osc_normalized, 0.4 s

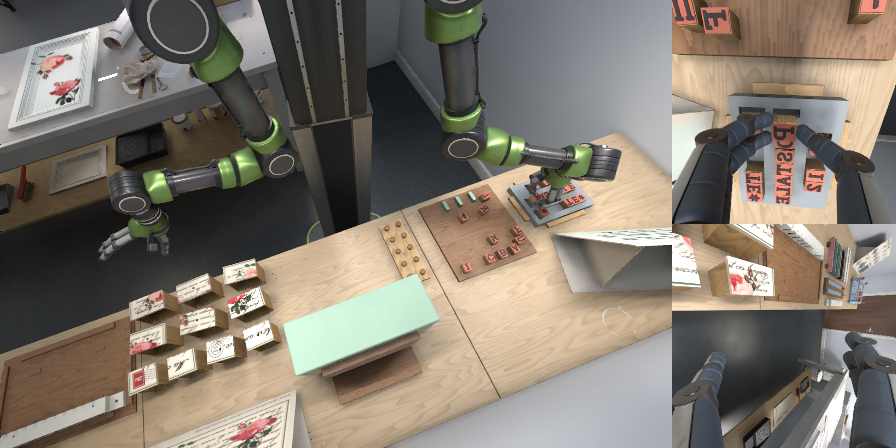R 218 -594 1083, 26 -72 -65, 22 -61 76, 126, tips 0 -75 146, 12 74 147, -12 74 147. L 180 620 916, 6 -2 -100, -99 -13 -6, 23, tips 0 21 145, 12 -20 146, -12 -19 146. Base. Camera 611 -22 1799, -46 -2 -89, 15 98 -10

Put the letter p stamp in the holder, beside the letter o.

[0.000, 0.000, 0.000, 0.000, 0.000, 0.000, -1.00, 0.000, 0.000, 0.000, 0.000, 0.000, 0.000, 0.000, 0.000, 0.000, -0.007, 0.002, -0.046, 0.017, -0.094, 0.001, 0.87, 0.000, 0.000, 0.000, 0.000, 0.000, 0.000, 0.000, 0.000, 0.000, 0.000, 0.000, 0.000]
